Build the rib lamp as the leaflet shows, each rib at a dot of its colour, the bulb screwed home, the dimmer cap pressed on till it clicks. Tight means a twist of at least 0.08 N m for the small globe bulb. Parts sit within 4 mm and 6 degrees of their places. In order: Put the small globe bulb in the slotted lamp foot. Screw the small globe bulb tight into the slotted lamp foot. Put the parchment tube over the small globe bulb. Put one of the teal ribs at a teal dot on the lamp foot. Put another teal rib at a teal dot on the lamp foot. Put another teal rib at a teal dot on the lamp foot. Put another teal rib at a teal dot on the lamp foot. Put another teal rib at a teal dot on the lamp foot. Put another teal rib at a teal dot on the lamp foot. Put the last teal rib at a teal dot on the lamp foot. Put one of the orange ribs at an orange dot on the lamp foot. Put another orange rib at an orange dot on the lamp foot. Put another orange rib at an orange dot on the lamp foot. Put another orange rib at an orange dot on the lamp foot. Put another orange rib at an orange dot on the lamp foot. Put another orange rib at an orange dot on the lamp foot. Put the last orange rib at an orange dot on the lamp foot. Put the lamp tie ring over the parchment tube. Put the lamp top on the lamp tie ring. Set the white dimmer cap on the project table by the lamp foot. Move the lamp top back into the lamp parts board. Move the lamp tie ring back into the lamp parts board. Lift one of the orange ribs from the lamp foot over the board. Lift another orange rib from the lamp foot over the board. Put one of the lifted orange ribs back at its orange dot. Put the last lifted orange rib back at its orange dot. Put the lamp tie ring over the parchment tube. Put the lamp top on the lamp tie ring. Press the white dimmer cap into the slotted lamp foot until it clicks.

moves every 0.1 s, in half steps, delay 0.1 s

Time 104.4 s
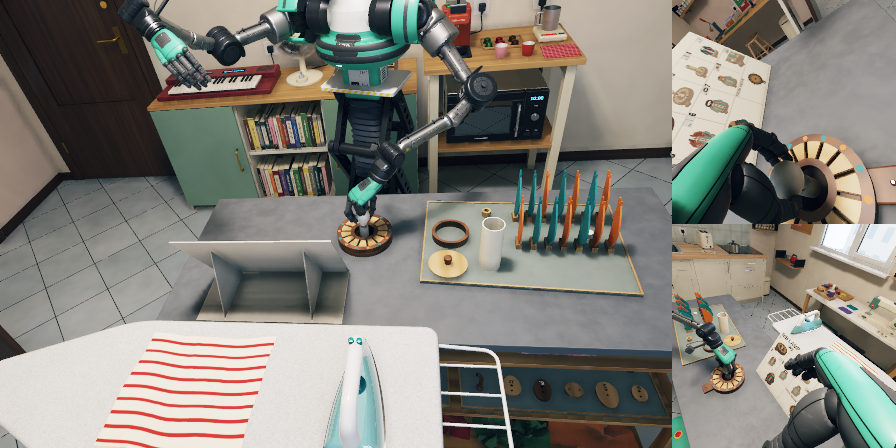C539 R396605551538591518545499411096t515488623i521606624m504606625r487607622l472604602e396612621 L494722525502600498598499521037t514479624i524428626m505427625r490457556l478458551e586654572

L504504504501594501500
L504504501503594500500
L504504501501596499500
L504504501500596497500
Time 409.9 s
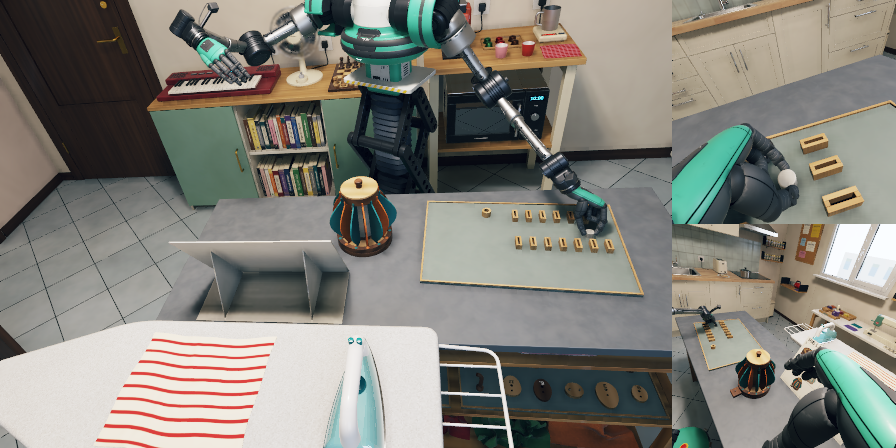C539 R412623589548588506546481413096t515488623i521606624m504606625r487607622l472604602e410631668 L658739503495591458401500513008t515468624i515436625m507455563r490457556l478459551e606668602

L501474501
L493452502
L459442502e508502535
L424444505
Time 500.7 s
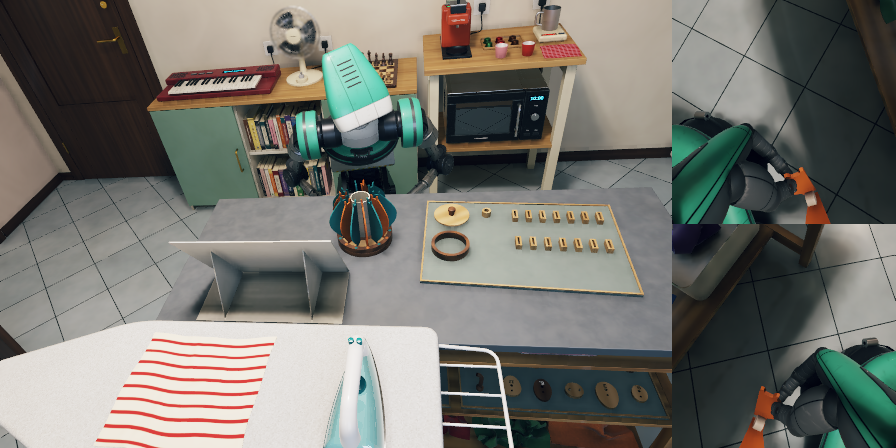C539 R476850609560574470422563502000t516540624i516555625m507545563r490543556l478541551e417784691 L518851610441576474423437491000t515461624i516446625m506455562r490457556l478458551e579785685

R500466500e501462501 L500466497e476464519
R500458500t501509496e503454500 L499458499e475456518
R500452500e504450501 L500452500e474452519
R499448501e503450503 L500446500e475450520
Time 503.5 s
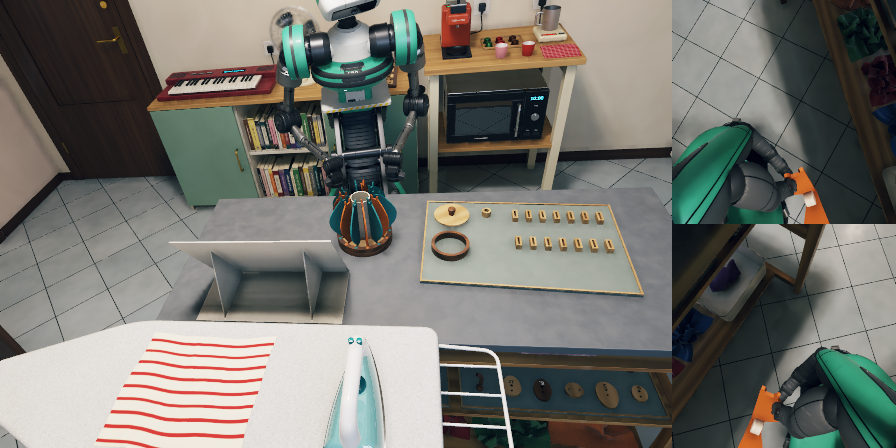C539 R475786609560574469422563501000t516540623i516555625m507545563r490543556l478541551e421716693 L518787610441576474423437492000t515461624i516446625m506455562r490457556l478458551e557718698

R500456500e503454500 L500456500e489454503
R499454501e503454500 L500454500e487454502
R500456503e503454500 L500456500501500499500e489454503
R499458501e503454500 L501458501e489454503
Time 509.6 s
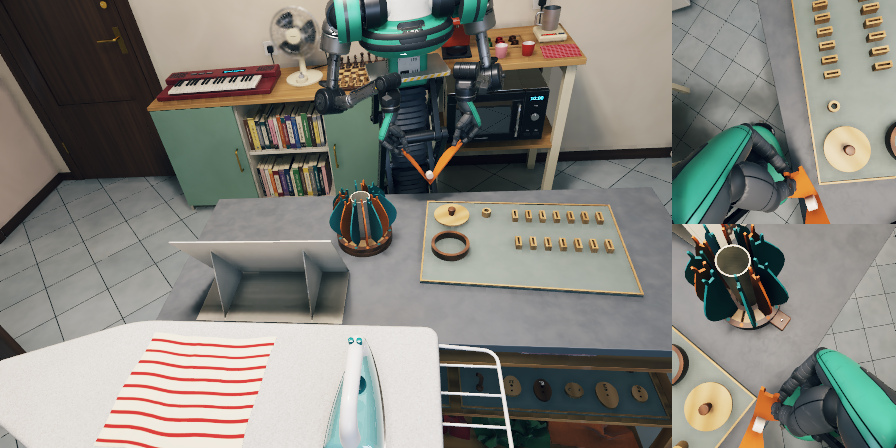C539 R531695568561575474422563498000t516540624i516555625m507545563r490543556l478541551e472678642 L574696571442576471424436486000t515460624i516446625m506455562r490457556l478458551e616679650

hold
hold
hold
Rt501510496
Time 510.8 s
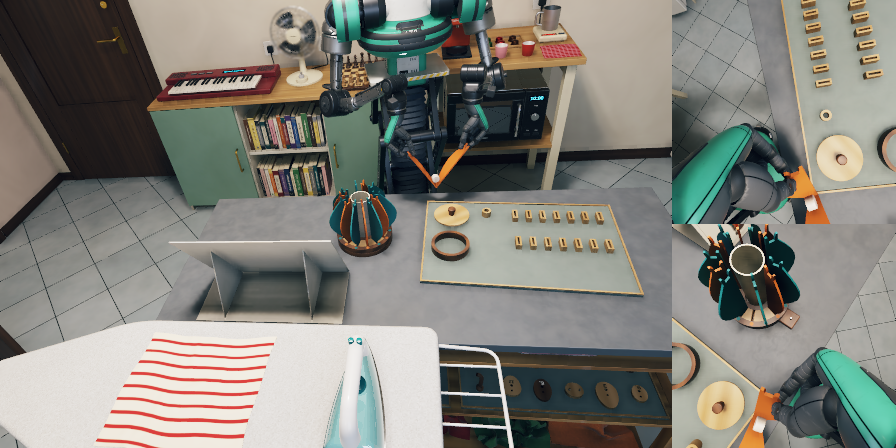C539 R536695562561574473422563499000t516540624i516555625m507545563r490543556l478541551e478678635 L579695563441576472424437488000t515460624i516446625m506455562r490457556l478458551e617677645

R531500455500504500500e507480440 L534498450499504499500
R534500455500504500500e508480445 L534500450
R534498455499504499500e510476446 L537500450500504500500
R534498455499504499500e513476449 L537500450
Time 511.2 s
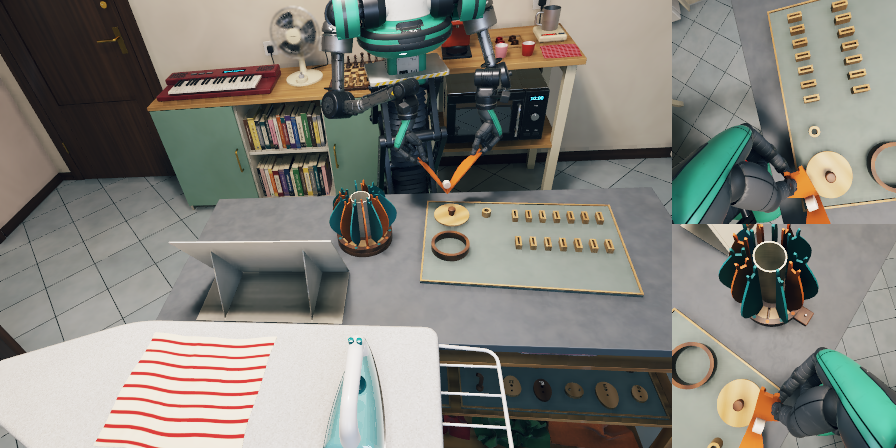C539 R543695552560575471422563501000t516540624i516555625m507545563r490543556l478541551e481675623 L586695553441576474423437490000t516460624i517446625m506455562r490457556l478458551e619675638

R534500455e523478456 L536500451500504500500
R534502455500504500500e532482464 L534502452
R533504457 L536504451499504499500
R533508457500504500500 L536506451
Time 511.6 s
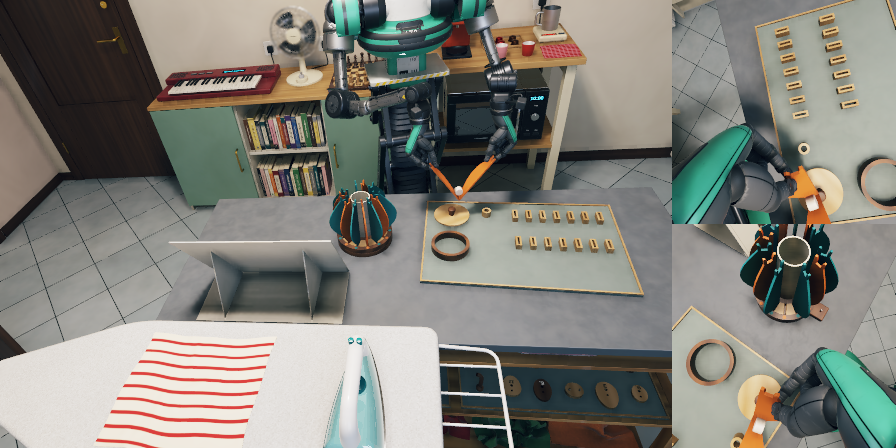C539 R552695542559575469422563504000t516540624i516555625m507545563r490543556l478541551e487669612 L594696542440576476423437492000t516460624i517446625m506455562r490457556l478458551e621670629

R534512458500504500500 L536510451499504499500
R534514458499504499500 L534514450
R530518460499504499500 L534520452500504500500
R530520460499506499500 L533522454500504500500
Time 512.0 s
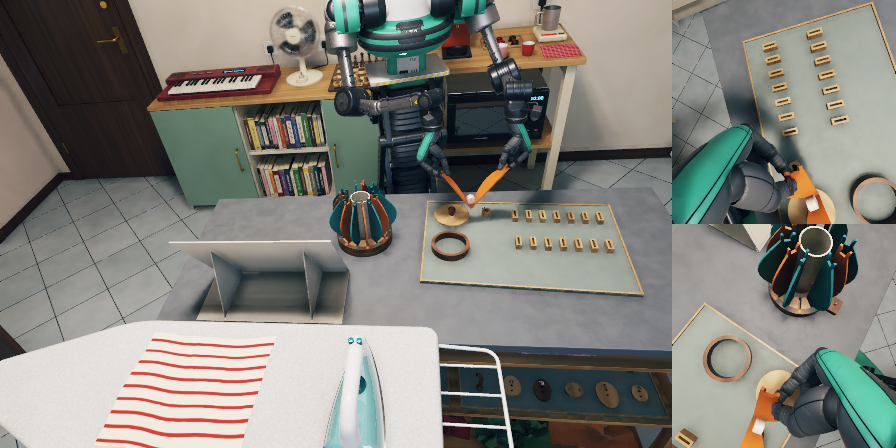C539 R558697534558575468422563505000t516540624i516555625m507545563r490543556l478541551e494666608 L601698533439576477423437494000t516460624i517446625m506455562r490457556l478458551e622667624

R532522461 L533522454499504499500
R532522461500504500500e530468471 L530522454499504499500
R527520465500504500500e522464465 L529522458
R522516468500504500500e518464470 L525518465500502500500
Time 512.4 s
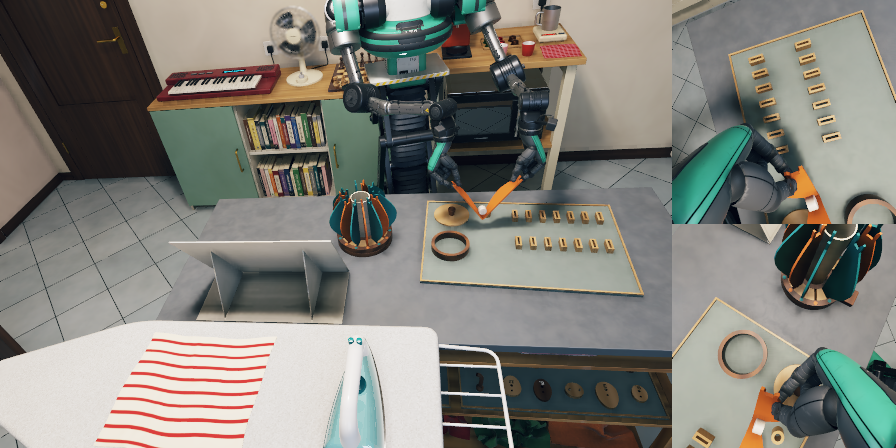C539 R565702526558574466423563508000t516540624i516555625m507545563r490543556l478541551e501661604 L608703523438576480423437497000t516460624i517446625m506455562r490457556l478458551e622662617

R512510481e511478483 L515510478
L504502493499500499500
hold
hold
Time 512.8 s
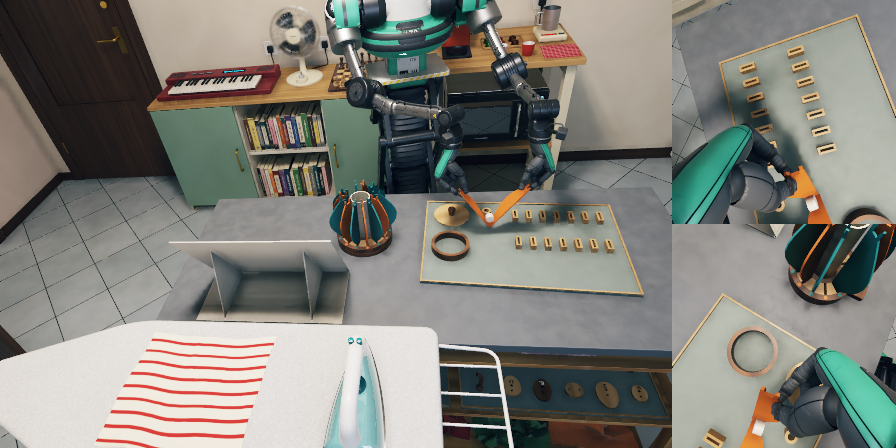C539 R568704522557575466423563509000t516540624i516555625m507545563r490543556l478541551e504656599 L611706519438576480423437498000t516460624i517446625m506455562r490457556l478458551e622659613

hold
hold
R500504500 L501504499
R500508500e496496496 L500508500
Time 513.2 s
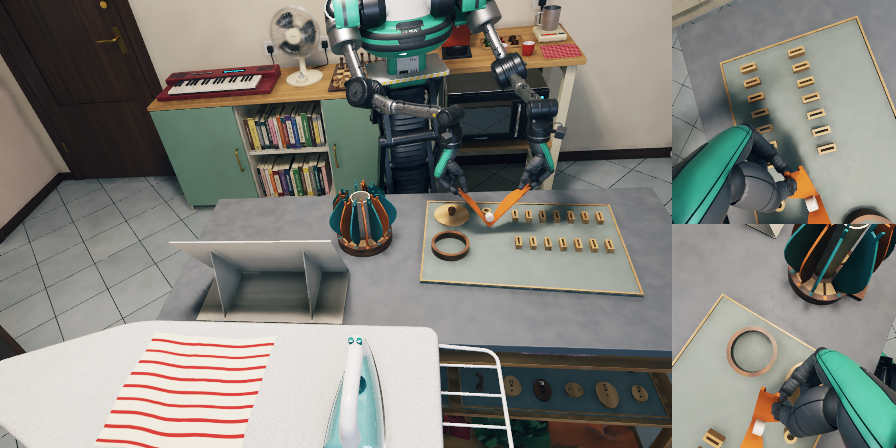C539 R568704522557574465423563509000t516540624i516555625m507545563r490543556l478541551e504656599 L611706519438576480423437498000t516460624i517446625m506455562r490457556l478458551e622659613

R500512500e493494493 L500512500
R499516499e494496494 L500516500
R500520500e496498496 L500520500
R500520500e494496497 L500520500
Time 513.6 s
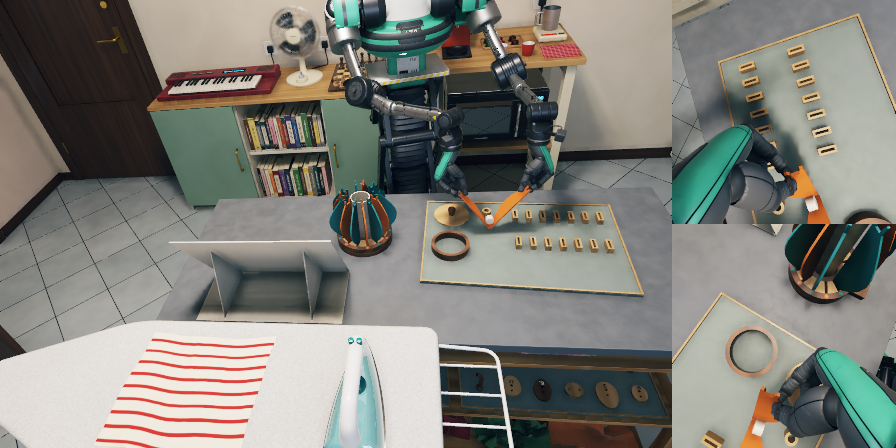C539 R568707522557574465423563509000t516540624i516555625m507545563r490543556l478541551e503655598 L611709519438576480423437498000t516460624i517446625m506455562r490457556l478458551e621659614

R497514500e494496497 L500516500
R499510501e496496496 L500510500
Re494494494
R500502500499500501500
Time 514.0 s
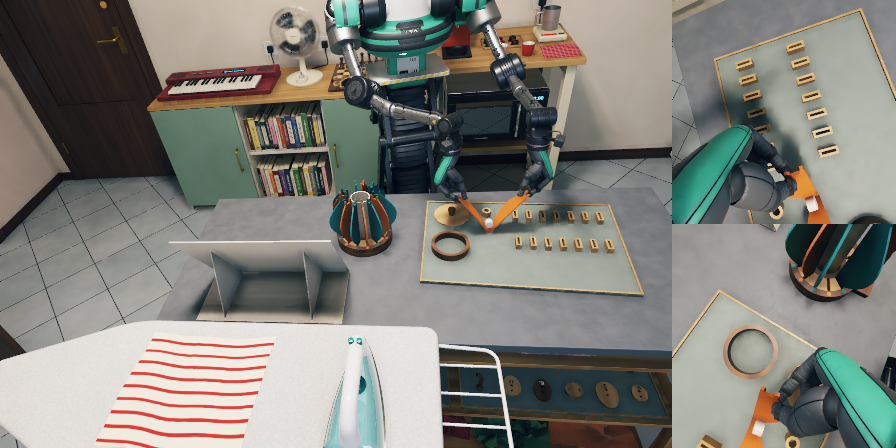C539 R568711522557574465423563509000t516540624i516555625m507545563r490543556l478541551e502654597 L611712519438576480423437498000t516460624i517446625m506455562r490457556l478458551e621660614

R497498500 L500498500500500497500
R499498501500500503500 L500500500498500496500
R499498501502500504500e501490493 L500498500500500494500
R499498501500500506500e501488490 L501498501500500494500
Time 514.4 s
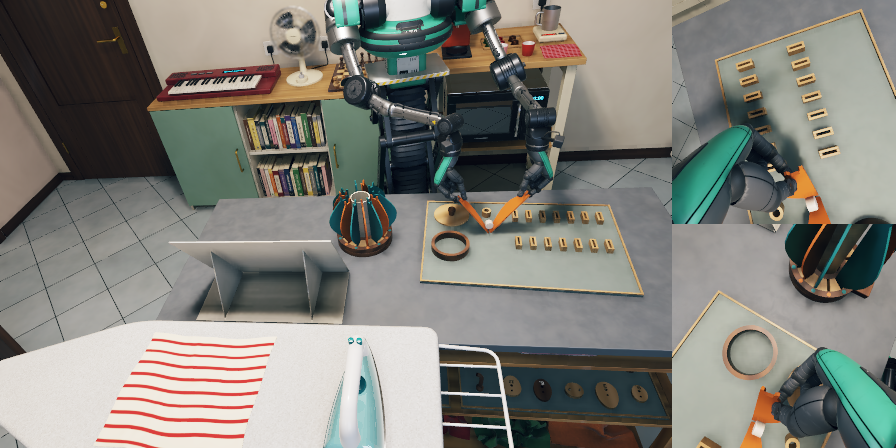C539 R568710522556575465422562509000t516540624i516555625m507545563r490543556l478541551e502653597 L611712519440577480421438498000t516460624i517446625m506455562r490457556l478458551e621660614

R496498502500502506500e501490493 L503496500500500494500
R497498503500500506500e504494496 L501498501500500494500
R499496501502500507500e506492494 L501496501498500493500
R497498503502500507500e504492493 L501498501498500493500
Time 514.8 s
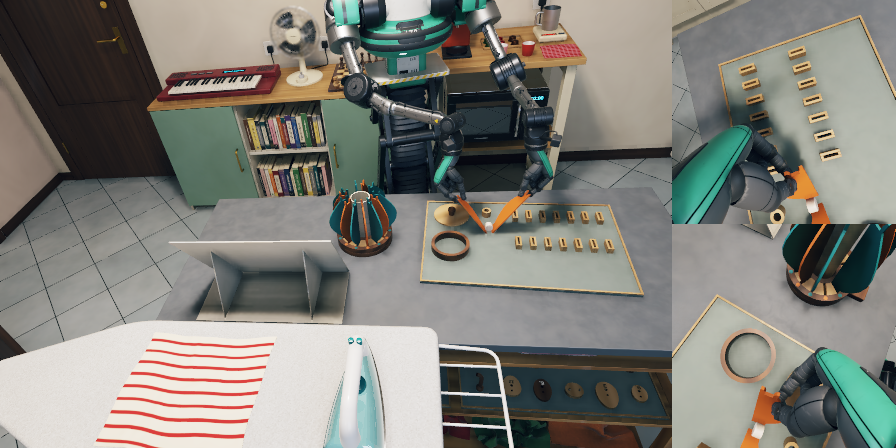C539 R567710522553578465419559509000t516540624i516555625m507545563r490543556l478541551e503652595 L612711519443580480419442498000t516460624i517446625m506455562r490457556l478458551e621660614

R497498503500500506500e501492493 L503498500500500494500
R497496503500500506500e501488493 L501496499500500494500t501488496
R499498501500500506500e503486491 L500498500498500493500
R497500503500500506500e503488491 L500498500498500493500
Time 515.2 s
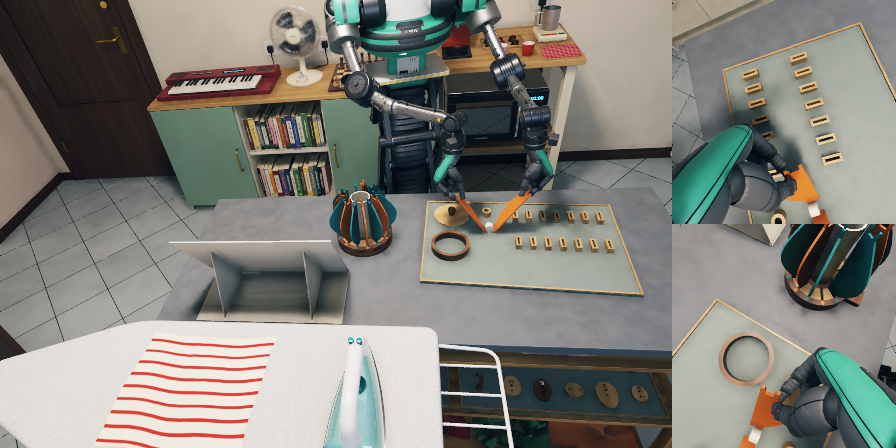C539 R566710522549580465417555509000t516540624i516555625m507545563r490543556l478541551e503650594 L612711519446582479417445498000t516460624i517446625m506455562r490457556l478458551e621659614

R499498501500500506500e501490493 L501500501500500494500
R499496501e501490493 L501498501
R499500501500500503500e501494496 L501500501500500497500
Re501496499
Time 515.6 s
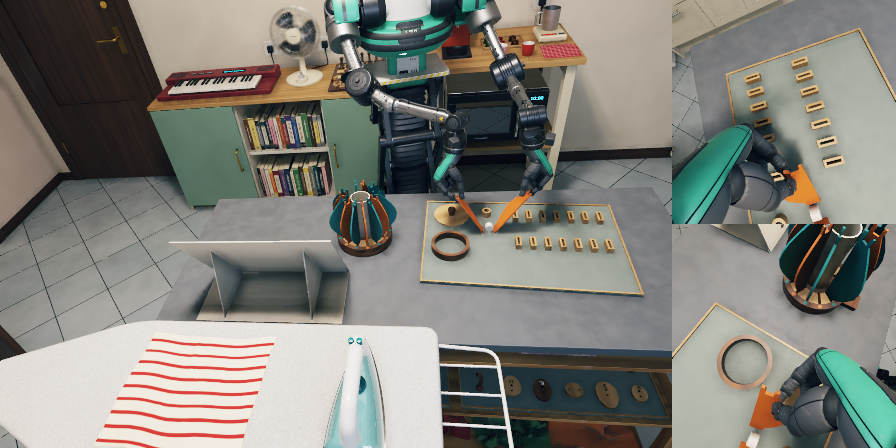C539 R566710523546582465415552509000t516541624i516555625m507545563r490543556l478541551e503648593 L613711519450584479414448498000t515460624i517446625m506455562r490457556l478458551e621660614

R499500501501500501500 L500500500
hold
R500498500t501509497i502490496
hold
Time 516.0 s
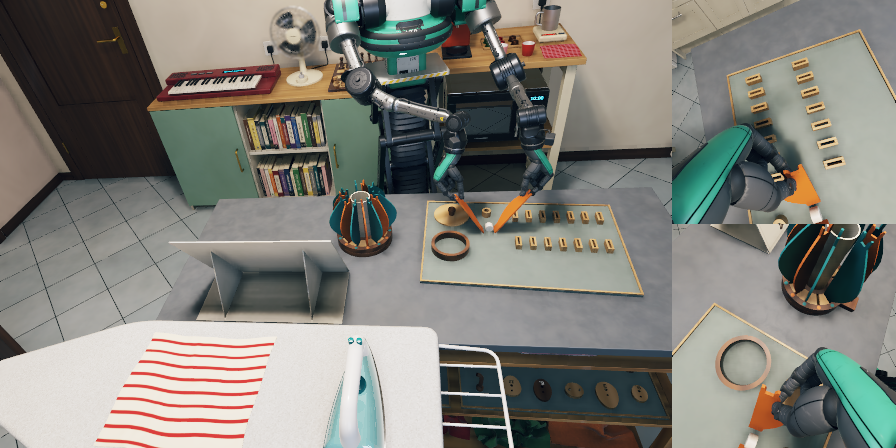C539 R566710523546582466415551510000t516541624i516555625m507545563r490543556l478541551e503647593 L613711519450584479414449499000t515460624i517446625m506455562r490457556l478458551e621659614

hold
hold
R487482502 L511484500
R475464503 L523468499
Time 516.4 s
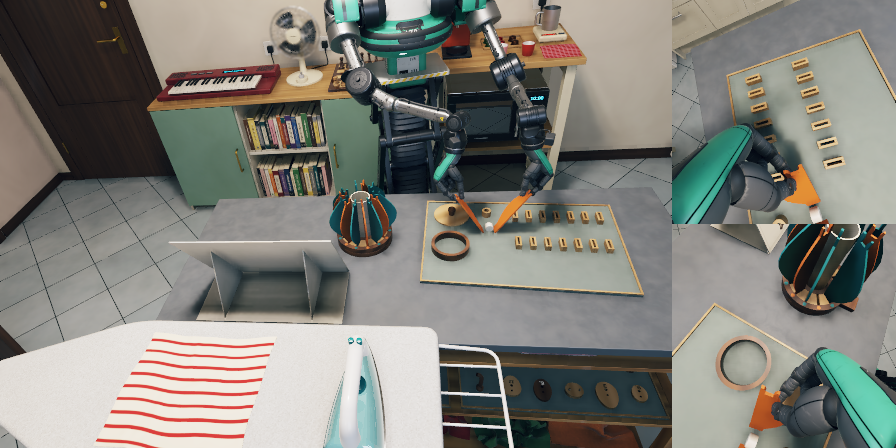C539 R566710523546582466415551510000t516540624i517554625m507545563r490543556l478541551e502647593 L613711519450584479414449499000t515460624i517446625m506455562r490457556l478458551e621659614

R466454504 L530456498
R463454509500498503500 L523456499500502497500
R457458528500494508500 L507456504500510492500
R449464551500490514500 L488460510498520487500
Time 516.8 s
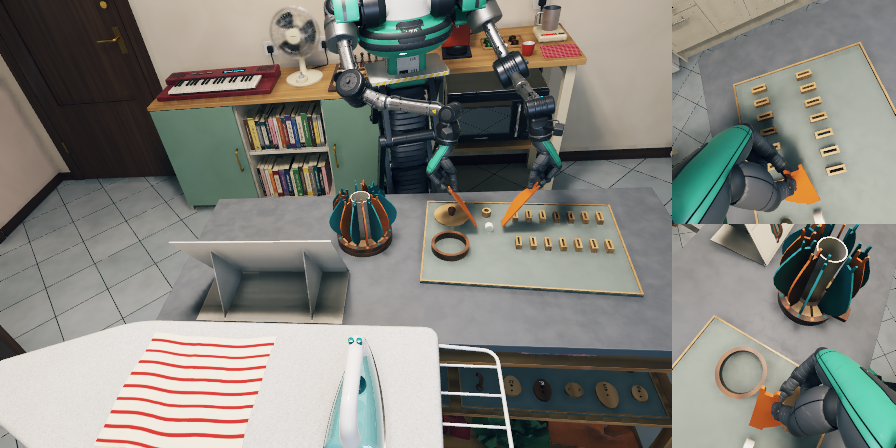C539 R559701524545583466414550509000t516540624i517554625m507545563r490543556l478541551e492648592 L618703518451585479413450500000t515460624i517446625m506455562r490457556l478458551e624658613

R444470568502488518500 L469464515498526484500e514502508
R441472574502486521500e435504507 L461466518495530482500
R442474575503486523500e438498507 L457468519494530480500
R442474575502484524500 L452472521492532482500
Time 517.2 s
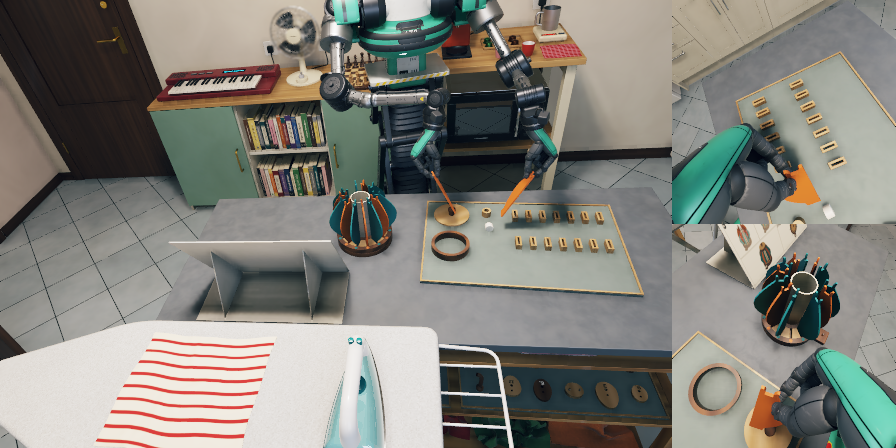C539 R546694538536588469408538501000t516540624i517554625m507545563r490543556l478541551e478649593 L612695521459590486410461518000t515460624i517446625m506455562r490457556l478458551e626658615

R438478574501484523500 L451474522492532482500
R434480570499484521500e434480509 L451476525493534485500
R425486564499484521500e425460503 L448478528491534486500
R421490557501482520500e420452506 L447482530491532486500
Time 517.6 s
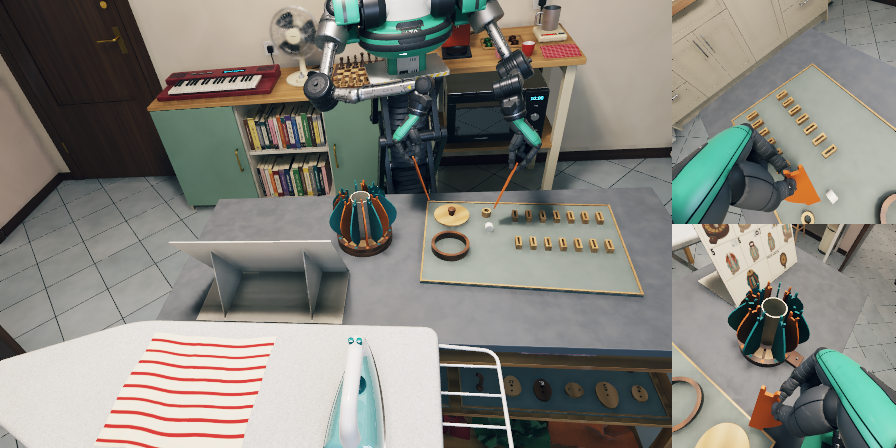C539 R533690552526592472403524490000t516540624i517554625m507545563r490543556l478541551e464645595 L603690526467594489412474540000t515460624i517446625m506455562r490457556l478458551e628660618

R415496552499480518500e420462520 L444486533491532486500
R412500546499480516500e417470535 L444488533491532489500
R409502541498480514500e416470545 L443490534491530492500
R409502532498480514500e418466552 L444494535491530492500
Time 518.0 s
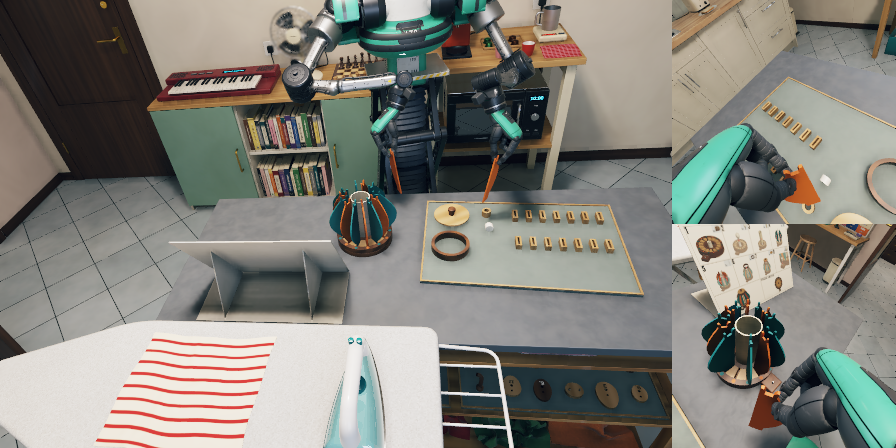C539 R517689561519594473403513478000t516540624i517554625m507545563r490543556l478541551e451640599 L593688531473596490420484558000t515460624i517446625m506455562r490457556l478458551e629662621

R409502521496480513500e424462557 L446496537491530492500
R410502511496482513500e428458561 L446498537493528493500
R412502499496486510500e436458561 L446498537491528495500
R416502492496488510500e445460561 L447496535491528495500
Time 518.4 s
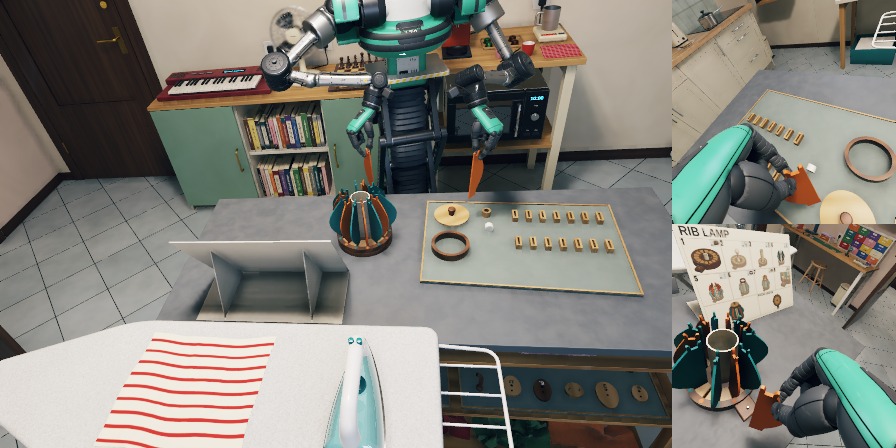C539 R496690566514595472407503463000t516540624i517554625m507545563r490543556l478541551e432630614 L580687539477597489435494576000t515460624i517446625m506455562r490457556l478458551e631663625

R419502484496488507500e453460561 L447498538491528495500
R423500479496488507500 L447496535491528495500
R429502476496490507500 L451498534493526496500
R439502480497492506500 L458498529493522499500
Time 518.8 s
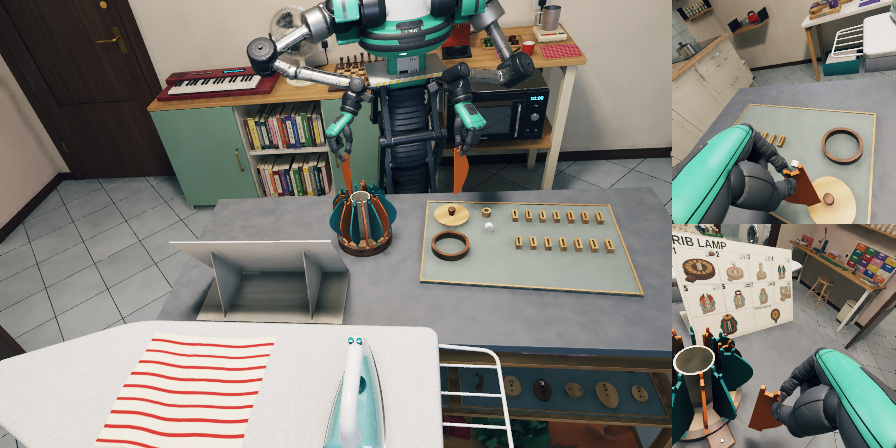C539 R480690562511595470411497455000t516540624i517554625m507545563r490543556l478541551e423622625 L569686546479597487452502587000t515460624i517446625m506455562r490457556l478458551e631664627

R462500488497496503500 L475498518496514499500
Rt502510497i501491497 L490500507
hold
hold
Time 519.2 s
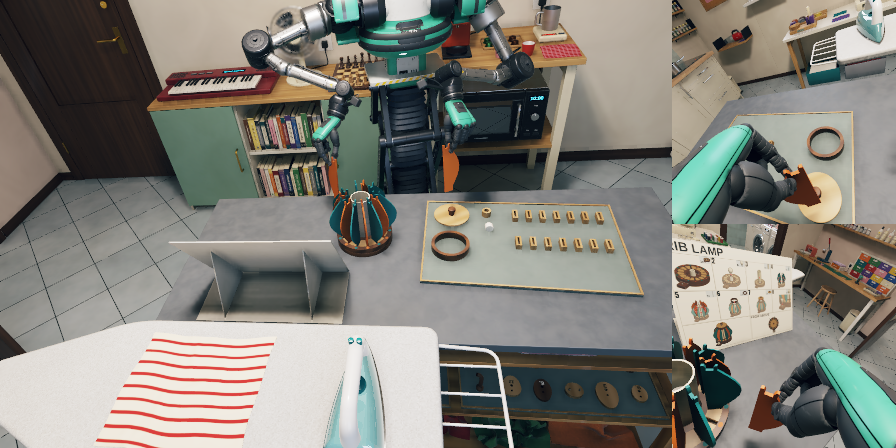C539 R473691560510595469412494453000t516540624i516555625m507545563r490543556l478541551e421620629 L565686549479597486459504591000t515460624i517446625m506455562r490457556l478458551e631665627

hold
R510506484
R516512468500502497500
R523514458501502496500
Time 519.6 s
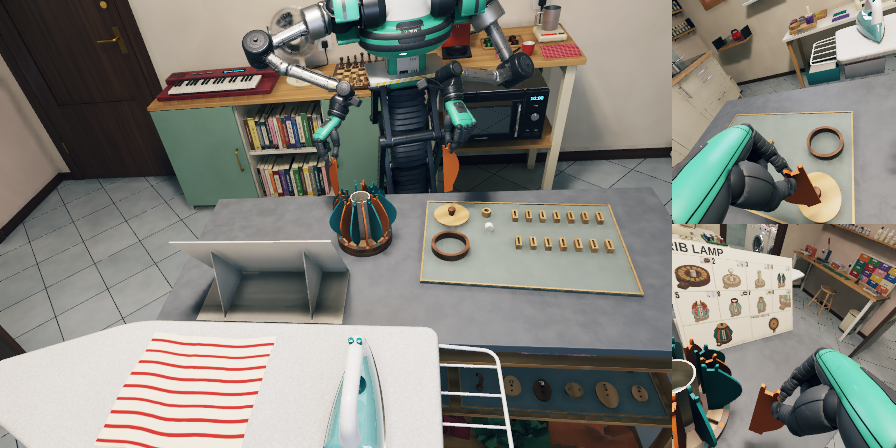C539 R474691559510595469412494453000t516541624i516555625m507545563r490543556l478541551e422621628 L565686549479597486459504591000t515460624i517446625m506455562r490457556l478458551e631665627

R523514458501502496500
R522514463
R520512467500500497500
R519508468
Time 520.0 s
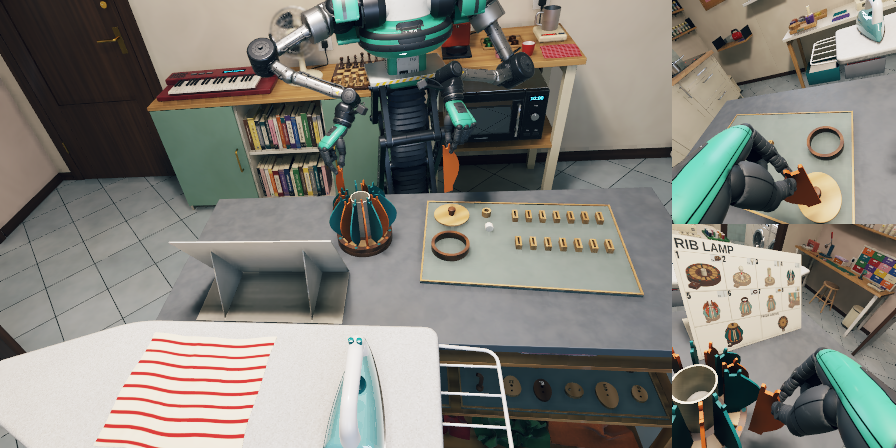C539 R479695549512595470411497454000t516541624i516555625m507545563r490543556l478541551e427626619 L565686549479597486459504591000t515460624i517446625m506455562r490457556l478458551e631665627

R518508470e519508471
R516508471
R518508473
R516508477
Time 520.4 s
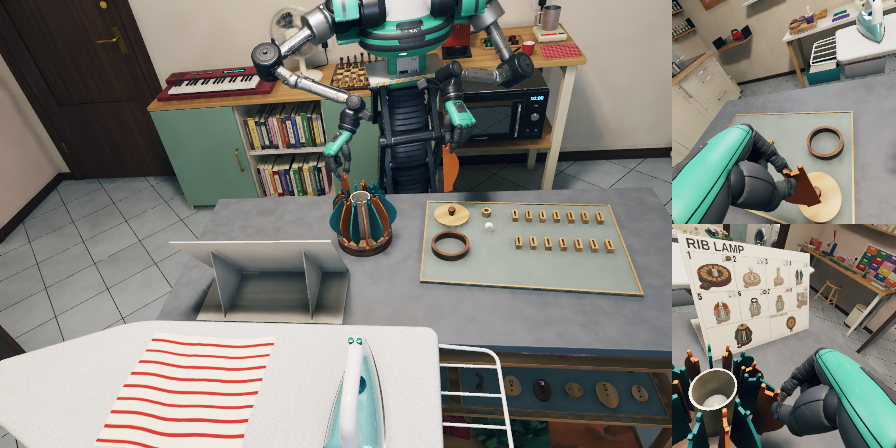C539 R483697543513595470411498454000t516541624i516555625m507545563r490543556l478541551e431628614 L565686549479597486459504591000t515460624i517446625m506455562r490457556l478458551e631665627

R512506481
R505504489
hold
hold
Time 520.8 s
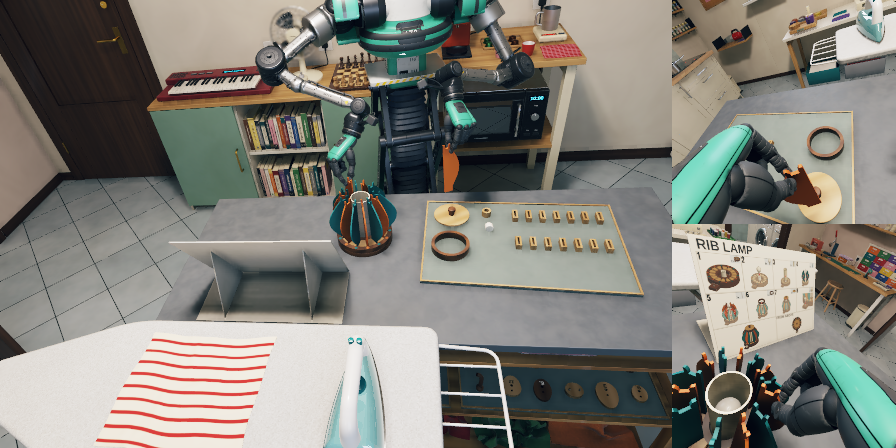C539 R485698540513595470411498454000t516541624i516555625m507545563r490543556l478541551e433630612 L565686549479597486459504591000t515460624i517446625m506455562r490457556l478458551e631665627

Lt502489496
hold
R500500503499500501500
R500502503497500503500
R500502503
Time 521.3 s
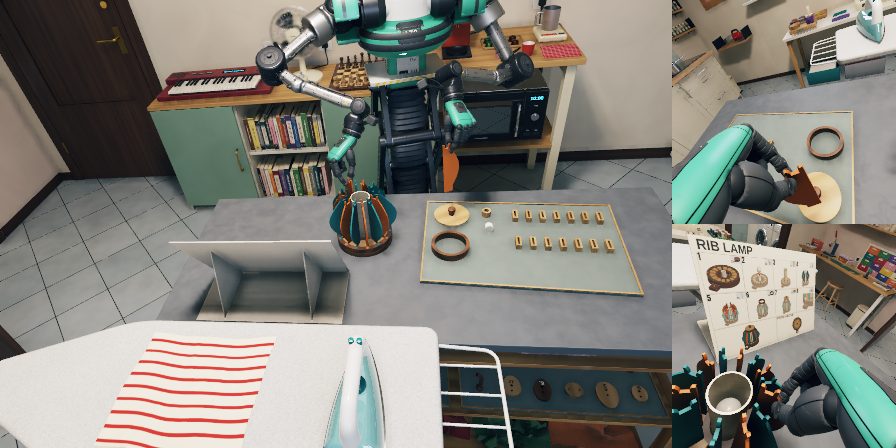C539 R485698540512594469411497454000t516541624i516555625m507545563r490543556l478541551e433630612 L565686549479597486459504591000t516460624i517446625m506455562r490457556l478458551e631665627

R500502503497500503500
hold
hold
hold
